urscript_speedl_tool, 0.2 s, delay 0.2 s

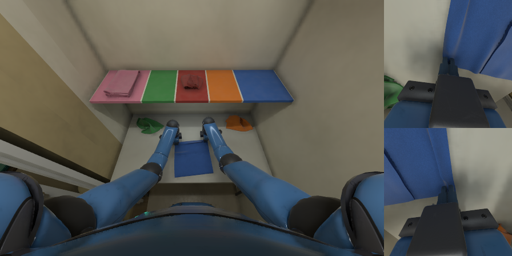R 103 855 495, 0 100 1, -10 -1 100, 5. L -118 852 471, 0 100 1, 13 1 -99, 4. Base. Head 0 54. Camera 1698, 0 81 58, 100 0 0

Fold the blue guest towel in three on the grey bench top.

speedl(in_tool([-0.004, -0.042, -0.086, -0.17, -0.01, 0.05]), a=5) # right
rq_move(255) # right
speedl(in_tool([-0.002, 0.036, -0.089, 0.17, -0.01, 0.09]), a=5) # left
rq_move(238) # left
set_base([0.000, 0.000, 0.00])
set_head([0.00, 0.00])
